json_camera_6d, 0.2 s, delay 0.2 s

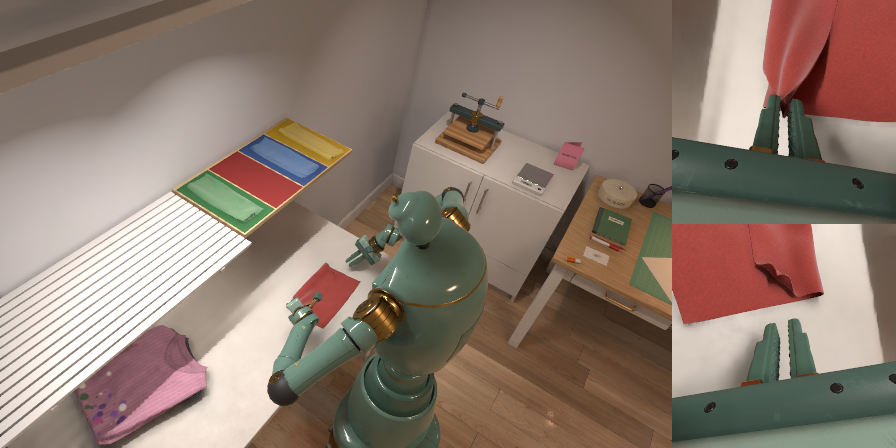R 58 155 1948, -75 53 39, -61 -78 -13, 11. L -141 313 1764, -19 -2 98, 58 80 13, 10. Base. Camera 2302, 8 -71 -70
{"right": {"position": [0.058, 0.155, 1.948], "rotation": [-0.234, 0.336, -0.912, -0.614, -0.778, -0.129], "gripper": 0.011}, "left": {"position": [-0.141, 0.313, 1.764], "rotation": [0.789, -0.598, 0.141, 0.584, 0.801, 0.130], "gripper": 0.010}, "base": [0.000, 0.000, 0.000]}

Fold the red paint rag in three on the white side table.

{"right": {"position": [0.048, 0.146, 1.940], "rotation": [-0.372, 0.374, -0.850, -0.732, -0.681, 0.021], "gripper": 0.011}, "left": {"position": [-0.143, 0.300, 1.762], "rotation": [0.720, -0.635, 0.281, 0.674, 0.735, -0.066], "gripper": 0.010}, "base": [0.000, 0.000, 0.000]}
